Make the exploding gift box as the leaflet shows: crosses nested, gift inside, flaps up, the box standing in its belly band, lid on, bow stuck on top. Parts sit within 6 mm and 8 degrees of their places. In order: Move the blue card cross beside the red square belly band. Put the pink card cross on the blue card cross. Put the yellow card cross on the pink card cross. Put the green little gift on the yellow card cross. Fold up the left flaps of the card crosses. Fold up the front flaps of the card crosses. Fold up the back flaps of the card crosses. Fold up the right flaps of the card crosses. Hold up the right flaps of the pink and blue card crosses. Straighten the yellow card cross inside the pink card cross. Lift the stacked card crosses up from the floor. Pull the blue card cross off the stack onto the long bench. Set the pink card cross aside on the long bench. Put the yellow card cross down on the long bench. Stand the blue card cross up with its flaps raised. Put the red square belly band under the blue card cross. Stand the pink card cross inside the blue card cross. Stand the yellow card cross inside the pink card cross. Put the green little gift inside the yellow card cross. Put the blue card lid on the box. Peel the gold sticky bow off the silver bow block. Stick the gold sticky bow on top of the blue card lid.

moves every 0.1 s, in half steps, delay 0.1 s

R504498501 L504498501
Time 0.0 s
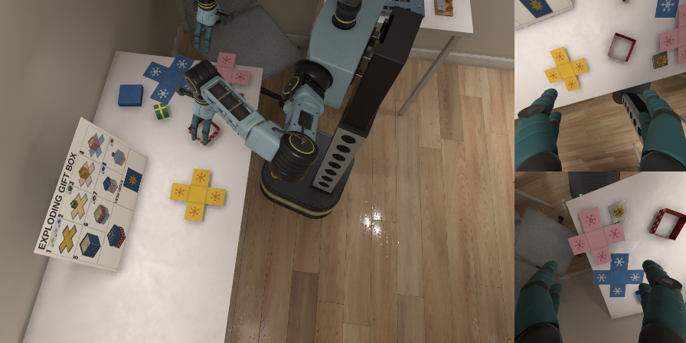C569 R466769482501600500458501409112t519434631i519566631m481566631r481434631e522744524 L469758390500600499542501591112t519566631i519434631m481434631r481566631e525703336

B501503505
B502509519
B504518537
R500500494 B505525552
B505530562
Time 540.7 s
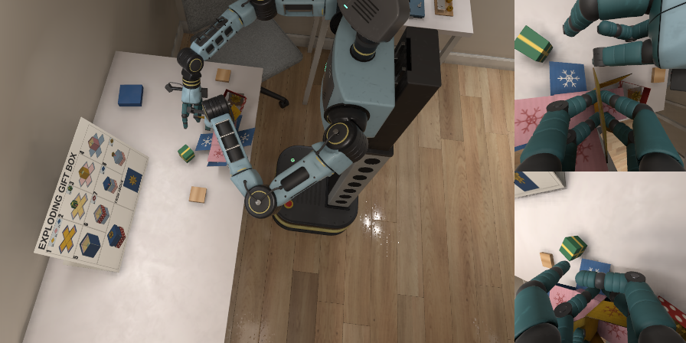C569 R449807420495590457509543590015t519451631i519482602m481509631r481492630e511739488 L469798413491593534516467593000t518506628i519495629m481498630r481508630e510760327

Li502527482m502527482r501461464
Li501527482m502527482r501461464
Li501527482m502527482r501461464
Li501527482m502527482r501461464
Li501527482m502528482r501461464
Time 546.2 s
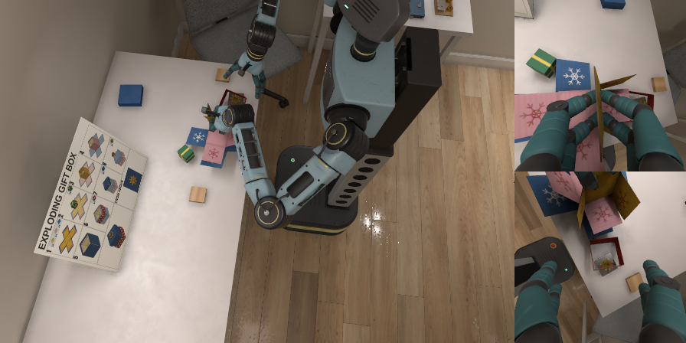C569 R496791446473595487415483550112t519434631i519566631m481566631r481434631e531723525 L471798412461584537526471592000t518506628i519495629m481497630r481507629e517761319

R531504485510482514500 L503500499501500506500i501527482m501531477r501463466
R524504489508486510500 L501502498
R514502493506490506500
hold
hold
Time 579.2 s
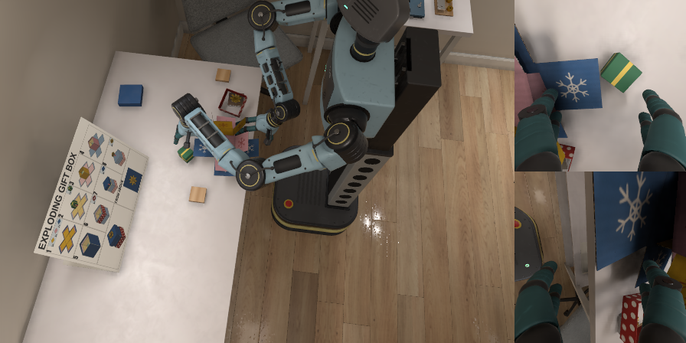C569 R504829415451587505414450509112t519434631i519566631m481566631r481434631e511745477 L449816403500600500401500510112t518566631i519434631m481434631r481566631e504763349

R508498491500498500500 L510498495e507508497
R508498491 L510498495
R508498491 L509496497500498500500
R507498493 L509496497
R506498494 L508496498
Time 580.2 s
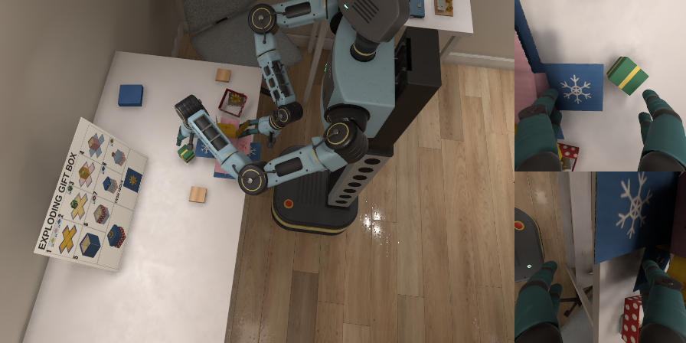C569 R506828413451587504414450508112t519434631i519566631m481566631r481434631e512746475 L452815401500600500400500509112t518566631i519434631m481434631r481566631e506764346

hold
hold
hold
hold
hold
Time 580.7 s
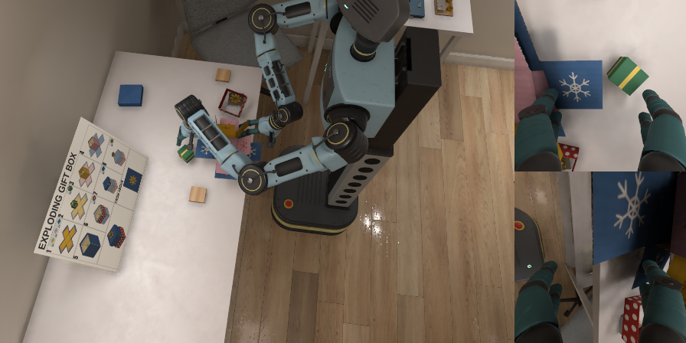C569 R506828413451587504414450508112t519434631i519566631m481566631r481434631e512746475 L452815401500600500400500510112t518566631i519434631m481434631r481566631e506764346

hold
hold
hold
hold
hold
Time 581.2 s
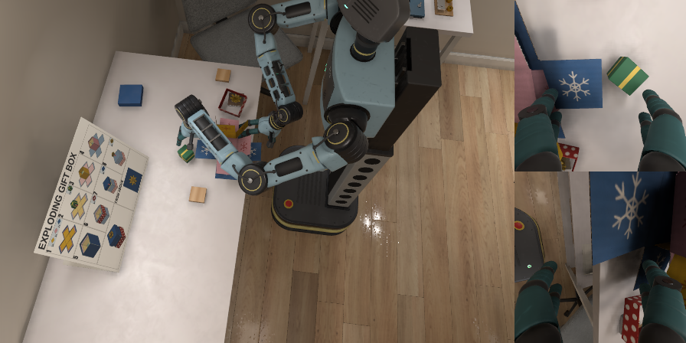C569 R506828413451587504414450508112t519434631i519566631m481566631r481434631e512746475 L452815401500600500400500510112t518566631i519434631m481434631r481566631e506764346

hold
hold
hold
hold
hold
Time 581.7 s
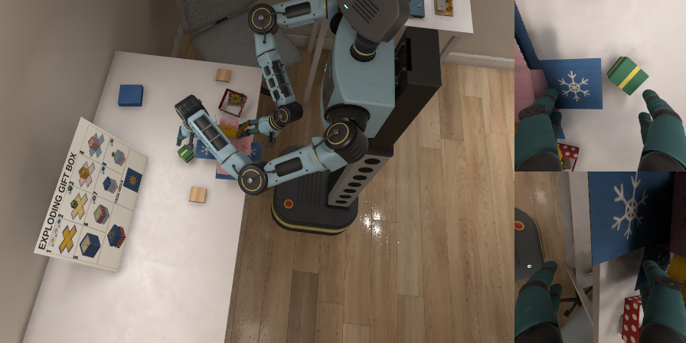C569 R506828413451587504414450508112t519434631i519566631m481566631r481434631e512746475 L452815401500600500400500510112t518566631i519434631m481434631r481566631e506764346

Lt500510496
Lt500520489
hold
hold
hold
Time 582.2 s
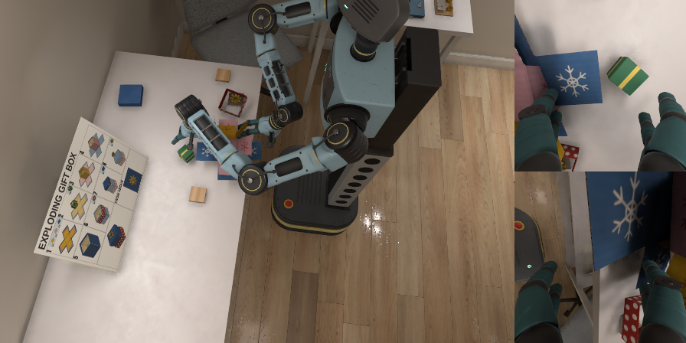C569 R506828413451587504414450508112t519434631i519566631m481566631r481434631e512746475 L452815401500600500400500510112t518584621i519434631m481434631r481566631e506764346

hold
hold
hold
hold
hold
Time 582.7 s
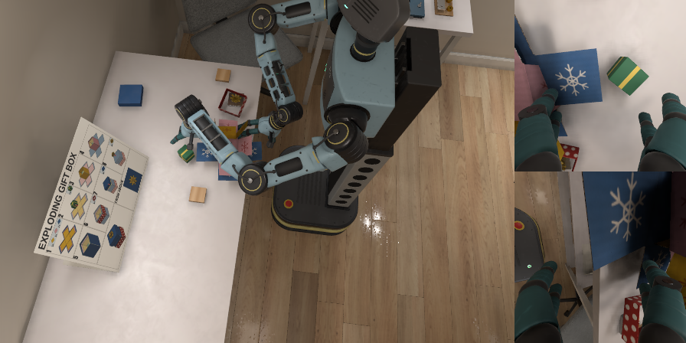C569 R506828413451587504414450508112t519434631i519566631m481566631r481434631e512746475 L452815401500600500400500510112t518585620i519434631m481434631r481566631e506764346

L500496500
L498492499
L496488495
L497488491
L497490486
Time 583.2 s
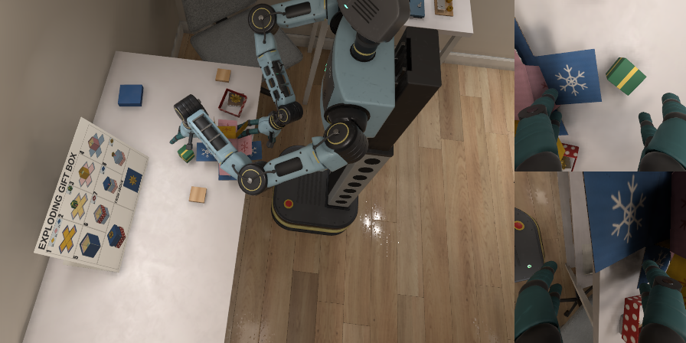C569 R506828413451587504414450508112t519434631i519566631m481566631r481434631e512746475 L451814401500600500400500510112t518585620i519434631m481434631r481566631e505764346

R503500499 L498494484
L498498484
L500500486
L501500484
L503502485
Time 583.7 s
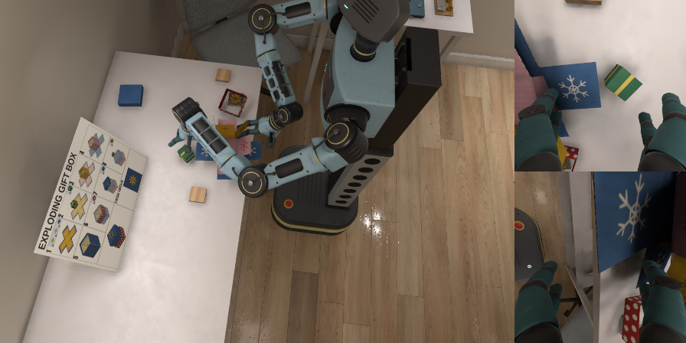C569 R506828412451587504414450508112t519434631i519566631m481566631r481434631e512746474 L451814397500600501400500510112t518585620i519434631m481434631r481566631e506763344

L505506489
L506510494
L506510499
L504508501
L504504501
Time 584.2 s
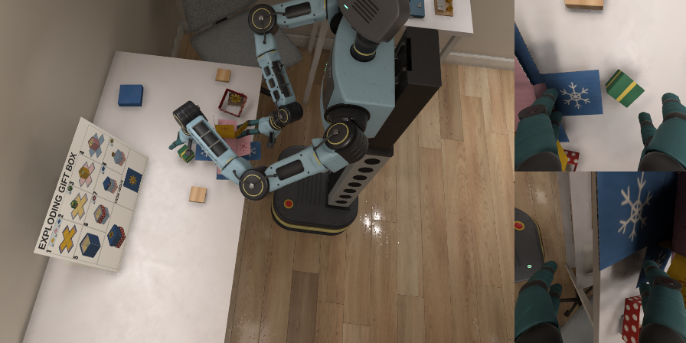C569 R506828412451587504414450508112t519434631i519566631m481566631r481434631e512746474 L451815396500600501400500510112t518585620i519434631m481434631r481566631e506764342

hold
hold
hold
hold
hold
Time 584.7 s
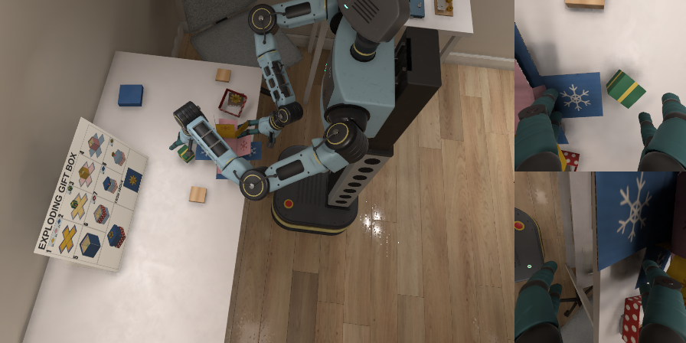C569 R506828412451587504414450508112t519434631i519566631m481566631r481434631e512746474 L451816395500600500400500510112t518585620i519434631m481434631r481566631e507764342

L502500501
hold
R502500501
L502500501
hold
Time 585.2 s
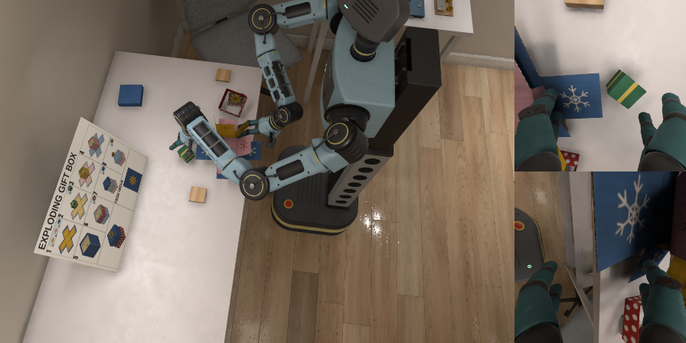C569 R506828412451587504414450508112t519434631i519566631m481566631r481434631e512746474 L451816395500600500400500510112t518585620i519434631m481434631r481566631e507764342

R503500502 L503502499
hold
R502500501
hold
L502500501
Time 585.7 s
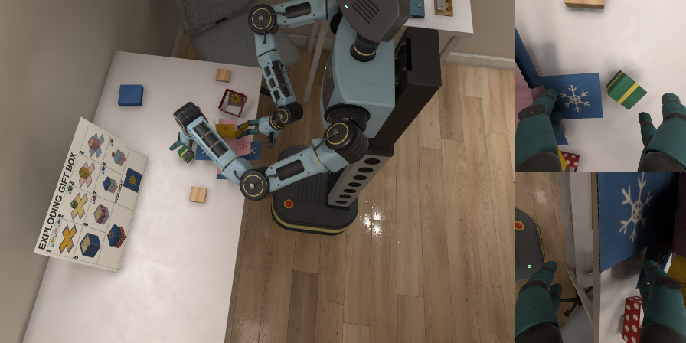C569 R506829413451587504414450508112t519434631i519566631m481566631r481434631e512746474 L451817395500600500400500510112t518585620i519434631m481434631r481566631e507764342

R502500501
L502502501
R501502503
L502502501
R502502501 L502502501
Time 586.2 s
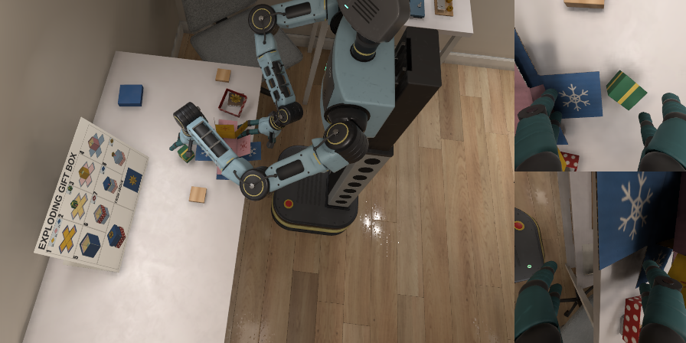C569 R506829413451587504414450508112t519434631i519566631m481566631r481434631e512746474 L451817395501600500400500510112t518585620i519434631m481434631r481566631e507764342

hold
L502502501
Li500501500
R502502501 L502504501
hold
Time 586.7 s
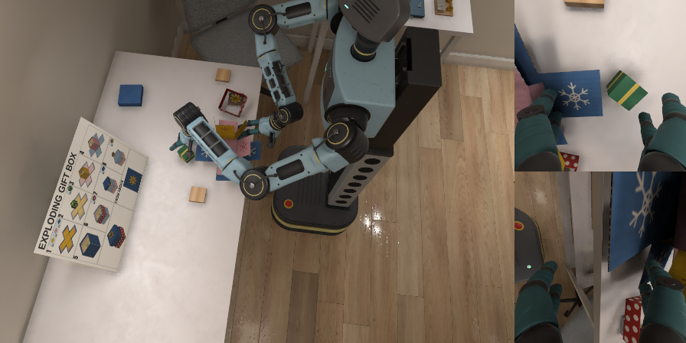C569 R506829413450587504414450508112t519434631i519569630m481566631r481434631e512747474 L451817395501600500400501510112t518585620i519433630m481434631r481566631e507764343

Ri500497501 Li500501501
hold
hold
L502502501
L502504501
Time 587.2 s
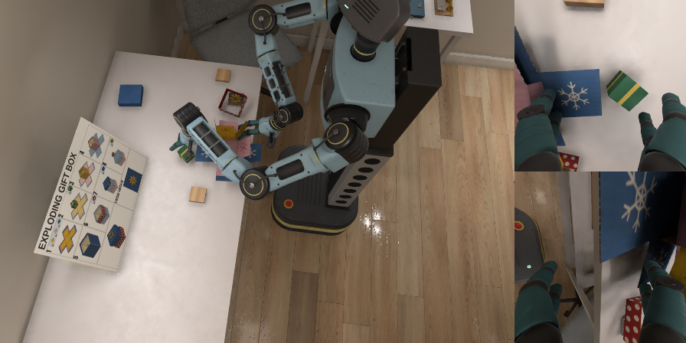C569 R506829413450587504414450508112t519434631i519568630m481566631r481434631e512747474 L451817395501600500400501510112t518585620i519432630m481434631r481566631e507765343

R502502501
Ri500498501 L502504501
hold
L502504501
Ri500499500 L502504501
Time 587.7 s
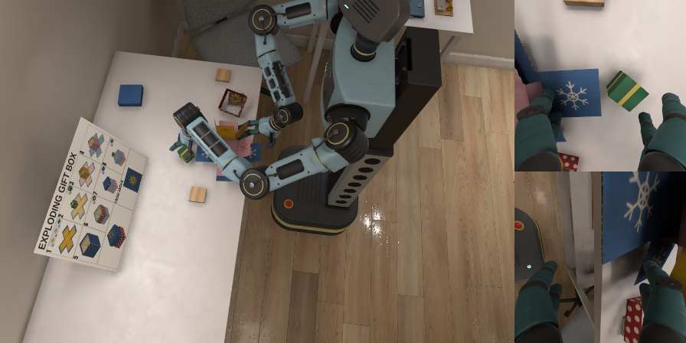C569 R506829413450587504414450508112t519434631i519567631m481566631r481434631e512747474 L451818395501600500400501509112t518585620i519430630m481434631r481566631e507765343

L502506501
Ri500498501
hold
L502506501
hold
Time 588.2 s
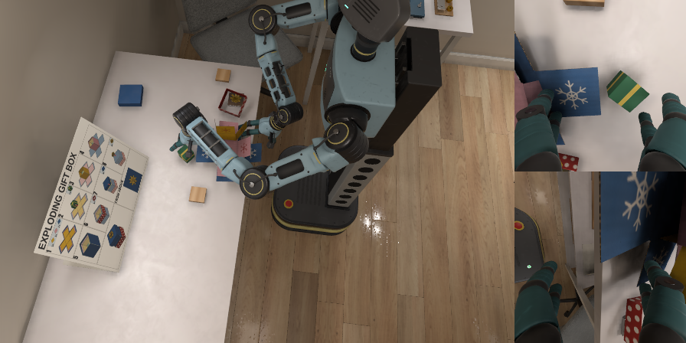C569 R506829413450587504414450508112t519434631i519568630m481566631r481434631e512747474 L451818395502600500400502510112t518585620i519429629m481434631r481566631e506765343

R502502501 L502506501
L503506499
R502502501 L503508499
R500502500
R500502500
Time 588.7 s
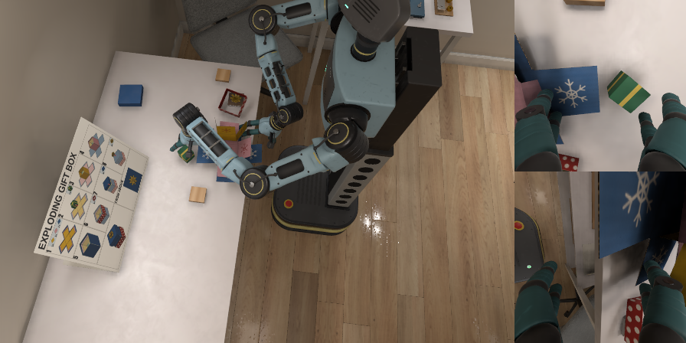C569 R506830413450587504414450508112t519434631i519568630m481566631r481434631e512747474 L451819395502600500400502509112t518585620i519429629m481434631r481566631e507765343

hold
R500502500i500497501 L502506501
hold
L500508500
Ri500495502
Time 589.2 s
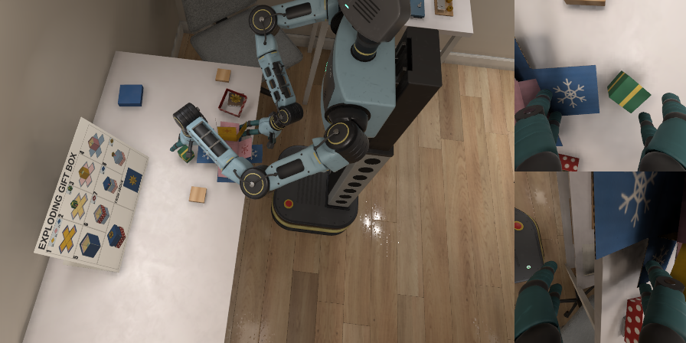C569 R506830413450587504414450508112t519434631i519568630m481566631r481434631e512747474 L451819395502600500400502510112t518585620i519428629m481434631r481566631e507765343

L500508500
R502502501 L502508501
R503504499 L502510501
Ri500495502
hold
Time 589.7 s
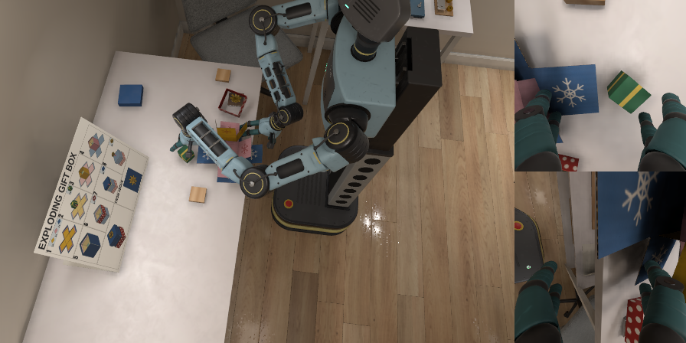C569 R506830413450587504414450508112t519434631i519568630m481566631r481434631e512747474 L451819395502600500400502509112t518585620i519427628m481434631r481566631e506765344

R500502500
hold
hold
hold
hold
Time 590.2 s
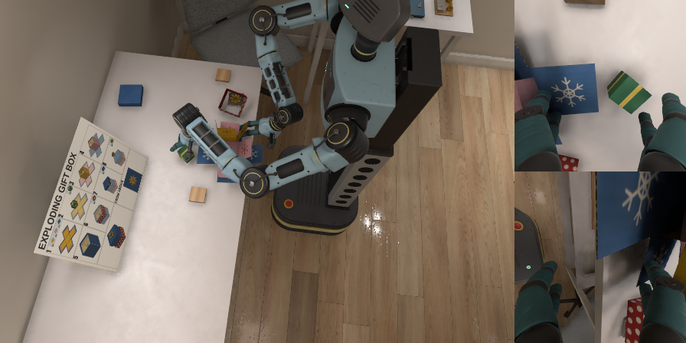C569 R506830413450586504414450508112t519434631i519568630m481566631r481434631e512748474 L451819396502600500400502510112t518585620i519427628m481434631r481566631e506765344

hold
hold
Ri500494503
Ri500493503
hold
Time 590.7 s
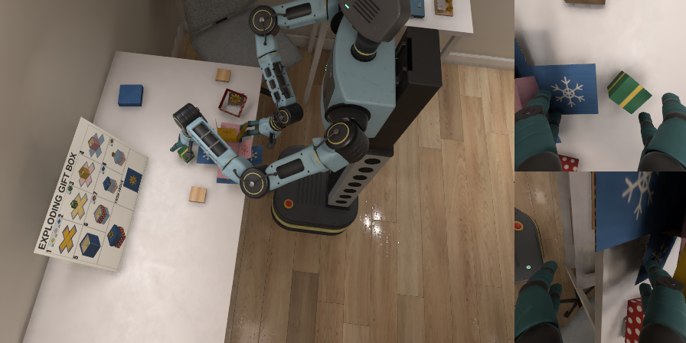C569 R506830413450587504414450508112t519434631i519568630m481566631r481434631e512747474 L451819396502600500400502509112t518585620i519427628m481434631r481566631e506765344

Ri500494502
Ri500493502 L500506500
Ri500496501
hold
hold
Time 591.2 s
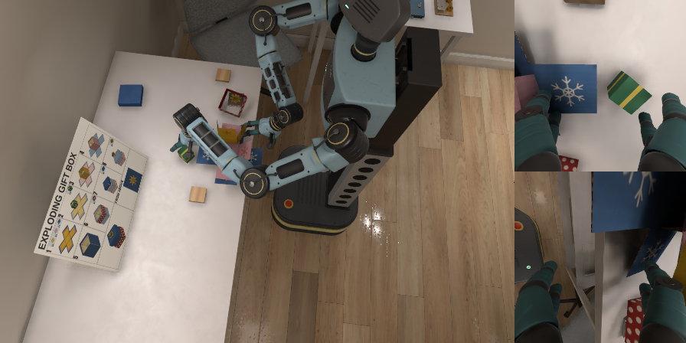C569 R506830413450587504414450508112t519434631i519565631m481566631r481434631e512747474 L451820396502600500400502509112t518585620i519428628m481434631r481566631e507765344

Ri500497501
hold
hold
Ri500499501
Ri500499501 L501506498
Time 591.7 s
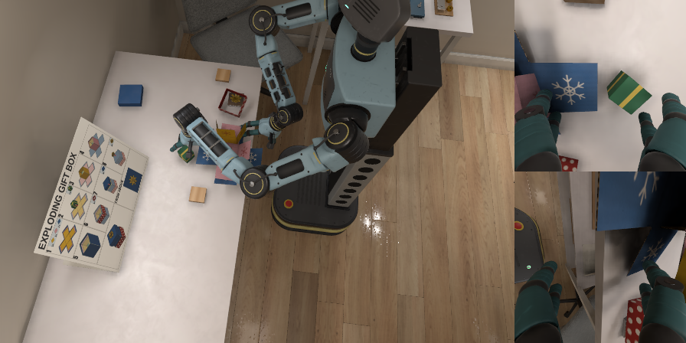C569 R506830413450587504414450508112t519434631i519566631m481566631r481434631e512748474 L451819396502600500400502509112t518585620i519427628m481434631r481566631e507765344

Ri500499501
hold
Ri500499500 L503506499
R501502498i500499500
hold
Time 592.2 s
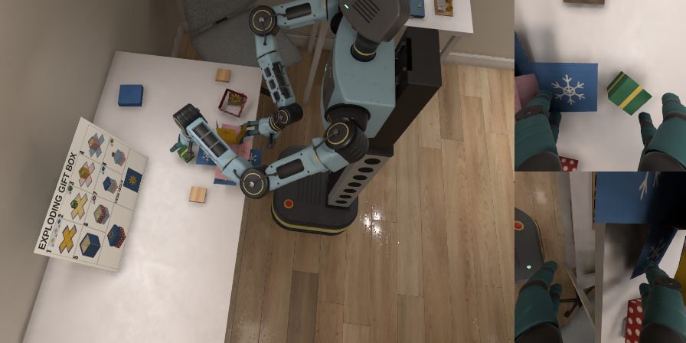C569 R506830413450587504414450508112t519434631i519566631m481566631r481434631e512748474 L451820395502600500400502509112t518585620i519428629m481434631r481566631e507765344

hold
Ri500499500
L503506499
L503508499
Ri500499501 L503508499
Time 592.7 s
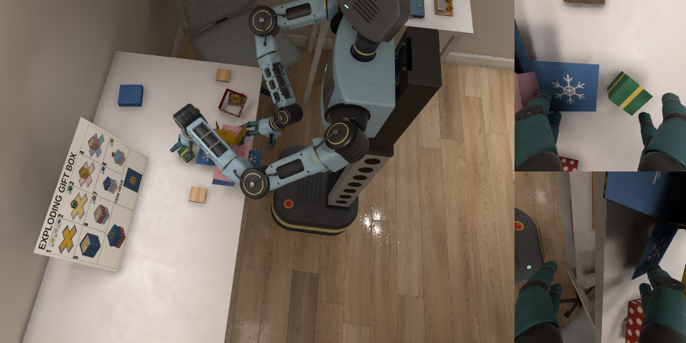C569 R506831412450587504414450508112t519434631i519567630m481566631r481434631e512748474 L451820395502600500400502509112t518585620i519427628m481434631r481566631e507765343

L501508498
hold
Ri500498501
hold
R503498499 L503500499
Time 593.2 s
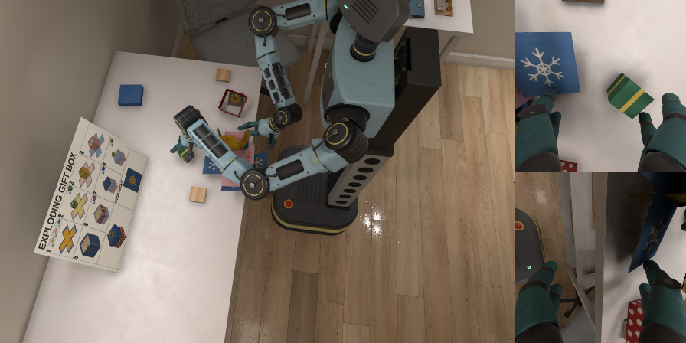C569 R506831412451587504414450508112t519434631i519566631m481566631r481434631e512748474 L451821395501600500400501509112t518585620i519433631m481434631r481566631e507766343

hold
R503500499
L502502501
R503500499
R503500499
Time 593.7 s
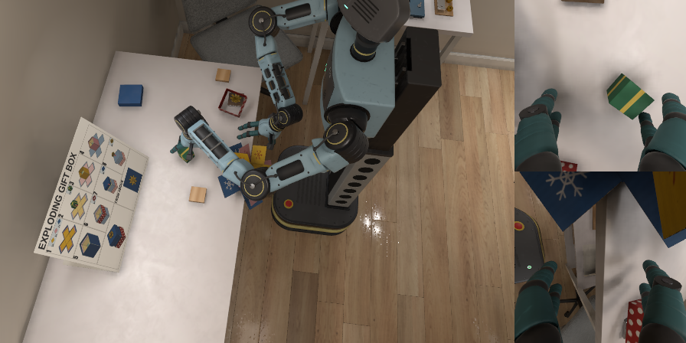C569 R506831412451587504414450508112t519434631i519566631m481566631r481434631e512748474 L451822395500600500400500509112t518585620i519434631m481434631r481566631e507766343

hold
R503500499
L503500499
hold
hold
